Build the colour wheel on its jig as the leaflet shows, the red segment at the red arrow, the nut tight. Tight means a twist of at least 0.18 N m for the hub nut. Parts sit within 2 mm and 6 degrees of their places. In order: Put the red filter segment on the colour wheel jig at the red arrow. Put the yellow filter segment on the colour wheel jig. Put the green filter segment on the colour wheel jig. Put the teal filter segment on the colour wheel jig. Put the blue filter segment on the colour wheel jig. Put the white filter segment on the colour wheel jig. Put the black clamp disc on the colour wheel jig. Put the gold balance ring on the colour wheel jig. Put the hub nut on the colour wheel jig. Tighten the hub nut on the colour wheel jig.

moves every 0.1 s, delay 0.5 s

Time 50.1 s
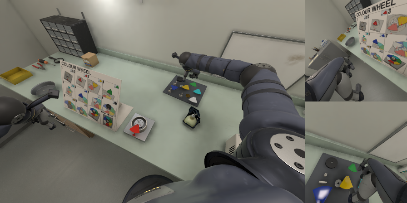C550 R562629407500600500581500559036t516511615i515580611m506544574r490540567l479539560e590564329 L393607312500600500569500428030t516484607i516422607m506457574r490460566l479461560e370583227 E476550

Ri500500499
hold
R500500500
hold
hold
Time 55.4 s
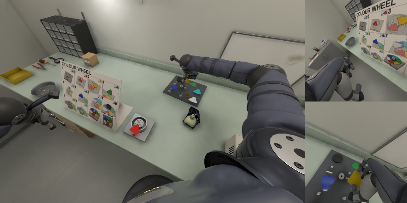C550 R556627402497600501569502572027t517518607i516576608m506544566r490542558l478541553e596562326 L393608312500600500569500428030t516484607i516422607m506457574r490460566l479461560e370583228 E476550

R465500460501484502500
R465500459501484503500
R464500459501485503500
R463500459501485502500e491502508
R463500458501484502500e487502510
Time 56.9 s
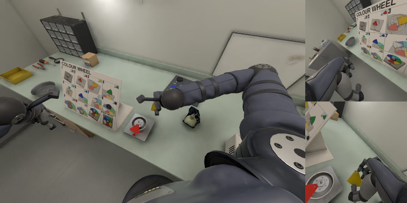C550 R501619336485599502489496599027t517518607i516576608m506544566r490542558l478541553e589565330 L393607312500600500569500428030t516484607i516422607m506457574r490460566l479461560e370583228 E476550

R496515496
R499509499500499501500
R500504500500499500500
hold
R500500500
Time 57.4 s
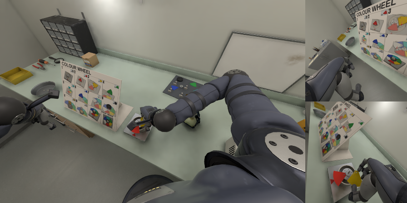C550 R488628321482598502467492594027t516518607i516576608m506544566r490542558l478541553e576574334 L393608312500600500569500428030t516484607i516422607m506457574r490460566l479461560e370583228 E476550

hold
hold
R499505500500498501500
R497511499499496502500
R498513500
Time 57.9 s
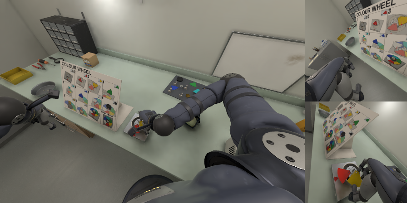C550 R487632320481598502465492593027t516518607i516576608m506544566r490542558l478541553e576576333 L393608312500600500569500428030t516484607i516422607m506457574r490460566l479461560e370583228 E476550

R499512500
R500509500
R500506499
hold
hold
hold
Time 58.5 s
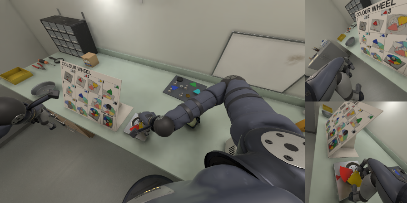C550 R486637320480598500461492592027t516518607i516576608m506544566r490542558l478541553e577578332 L393608312500600500569500428030t516484607i516422607m506457574r490460566l479461560e370583228 E476550

R500501500500501501500
R500502499500502501500
R500502498
hold
R500502499
Re499498501
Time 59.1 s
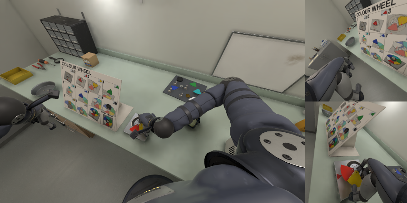C550 R486639320480598500462492592027t516518607i516576608m506544566r490542558l478541553e577580332 L393608312500600500569500428030t516484607i516422607m506457574r490460566l479461560e370583228 E476550

R500502500
hold
hold
R500501500500500500500
hold
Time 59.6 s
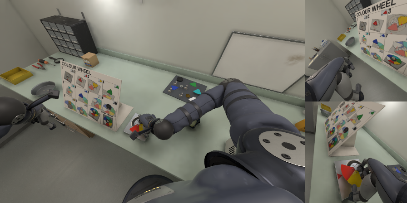C550 R486640319479598501463491593027t516518607i516576608m506544566r490542558l478541553e577581331 L393608312500600500569500428030t516484607i516422607m506457574r490460566l479461560e370583228 E476550

hold
R500500500499500501500
R500498501498499501500
R500499501
R500500500
R500501500
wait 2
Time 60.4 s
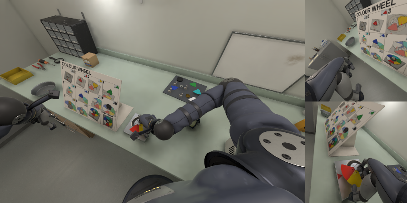C550 R486640320478598501463491593027t516518607i516576608m506544566r490542558l478541553e577581331 L393608312500600500569500428030t516484607i516422607m506457574r490460566l479461560e370583228 E476550

hold
hold
Rt500502499i500498499
Rt500501500i500499500
Rt500498500i500502500
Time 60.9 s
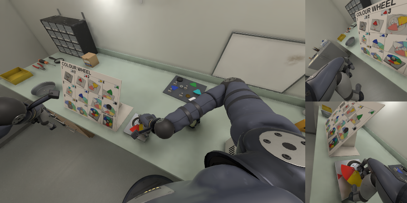C550 R486640320478597499463492592027t516518607i516576608m506544566r490542558l478541553e578580331 L393608312500600500569500428030t516484607i516422607m506457574r490460566l479461560e370583227 E476550

Rt499497501
Ri500503500
Rt500499500
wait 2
R500499500
R500497500
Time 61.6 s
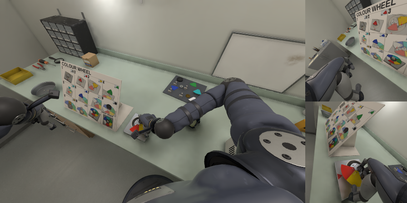C550 R486640320478597499463492592028t516517607i516577608m506544566r490542558l478541553e578580331 L393608312500600500569500428030t516484607i516422607m506457574r490460566l479461560e370583227 E476550

R500495500
R500494499
R499495502501500498500
R496497507502500495500
R494498512503500492500
R493499513503501491500
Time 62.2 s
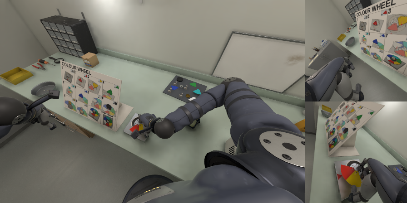C550 R486640320478597499463492592030t516516607i516579608m506544566r490542558l478541553e578580331 L393608312500600500569500428030t516484607i516422607m506457574r490460566l479461560e370583227 E476550

R493500513503501491500m500500501r500500501l500500501e478493509
R494500512503500491500i500499500m500500504r500500502l500499503
R495501510503500493500m500500506l500499504
R498504505m500500506r500500502l500500503
R500505501r500500502l500500502
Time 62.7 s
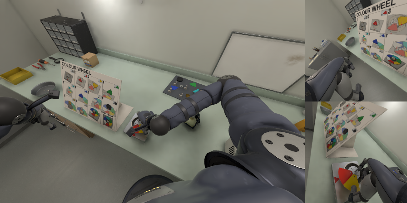C550 R485638323486599502462492592030t516516607i516579608m506544566r490542558l478541553e574578333 L393608312500600500569500428030t516484607i516422607m506457574r490460566l479461560e370583227 E476550

R501504499m500500502l500500502
R500503499m500500501r500500502
R500503500t500499500r500500502l501500501
Rr500500502l501500501
R500503500r500500502
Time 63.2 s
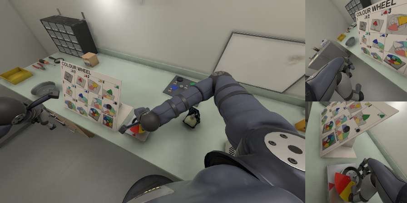C550 R483639328497600506462493592030t516516607i516578608m506544572r490542561l478540556e566576336 L393608312500600500569500428030t516484607i516422607m506457574r490460566l479461560e370583227 E476550

Rl500499501
Rr500499501
R500502500r500499501
R500500500l501500500
R500498500t501498501r500499501
R501495501
R501493501t500499500
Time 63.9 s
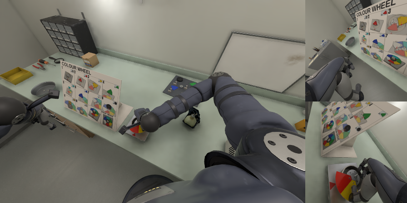C550 R483639328497600506462493592029t515516607i516578608m506544574r490541565l478539559e565577336 L393608312500600500569500428030t516484607i516422607m506457574r490460566l479461560e370583228 E476550

R500494500t500501500
R499496500
hold
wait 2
R500491499500497499500
R500483499500493498500
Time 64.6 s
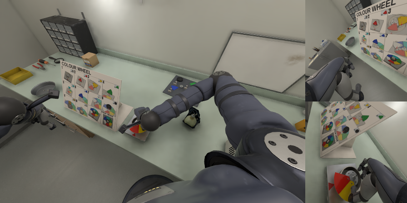C550 R483637328497600506462493592031t516515607i516578608m506544574r490540566l479539559e566576336 L393608312500600500569500428030t516484607i516422607m506457574r490460566l479461560e370583228 E476550

R501483497499482497500e514477502
R502488494499471496500
R504493492498466495500
R505496489498465495500
R505498488497464495500
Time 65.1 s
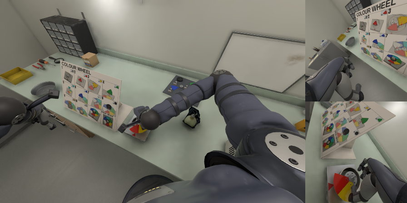C550 R482635328497600506461493592030t516516607i516578608m506544574r490540566l479539559e566575336 L393608312500600500569500428030t516484607i516422607m506457574r490460566l479461560e370583227 E476550

R504499488497464495500e515477497
R504501489496465496500e508477498
R504503490495467496500e502478501
R503505493496471496500e495481502 Le500501500
R501508496497476497500e491486503 Le500501500
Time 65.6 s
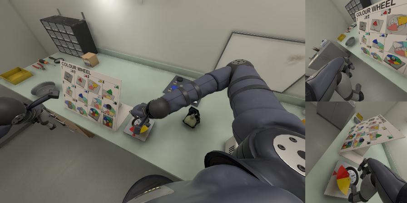C550 R484629324503600504417500556030t516516607i516578608m506544574r490540566l479539559e576564336 L392608312500600500569500428030t516484607i516422607m506457574r490460566l479461560e370583227 E476550

R500514498497485499500
R500519499
R501517499
R501511500
hold
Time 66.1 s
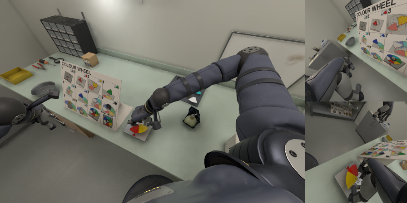C550 R486631319510600502400510500030t516516607i516578608m506544574r490540566l479539559e579553335 L392607312500600500569500428030t516484607i516422607m506457574r490460566l479461560e370583228 E476550

hold
hold
hold
R500500500
hold
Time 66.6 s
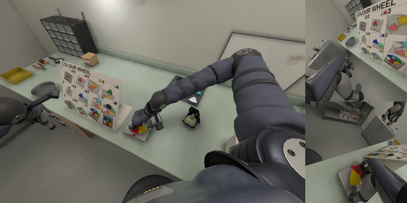C550 R486638318510599500401510491030t516516607i516578608m506544574r490540566l479539559e576555336 L393608312500600500569500428030t516484607i516422607m506457574r490460566l479461560e370583227 E476550

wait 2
R501501500
R502502500
R502503500
hold
R500501500
R499502500
R499503500
R501499500
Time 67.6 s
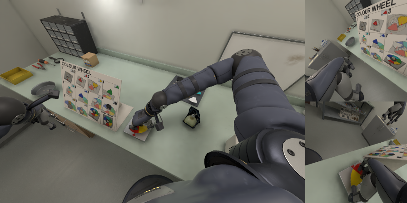C550 R487639318510599500401510491030t516516607i516578608m506544574r490540566l479539559e577555336 L393608312500600500569500428030t516484607i516422607m506457574r490460566l479461560e370583228 E476550

R501499500i499502501
hold
hold
hold
hold
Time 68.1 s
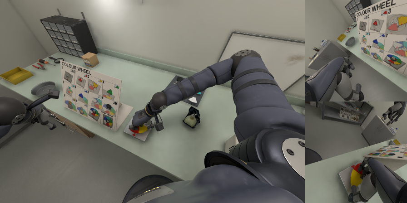C550 R486639318510600500401510491029t516516607i516577607m506544574r490540566l479539559e576556336 L393608312500600500569500428030t516484607i516422607m506457574r490460566l479461560e370583228 E476550

R502500501501500499500
R504499501
R504500501
R503500501
R503500500
R503500500i500499500
hold
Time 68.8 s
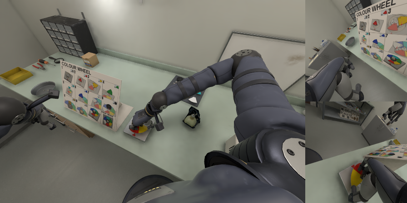C550 R487639318510599500401510491030t516516607i516578608m506544574r490540566l479539559e577555336 L393608312500600500569500428030t516484607i516422607m506457574r490460566l479461560e370583228 E476550

R502500501
hold
hold
R499498500
R498496500
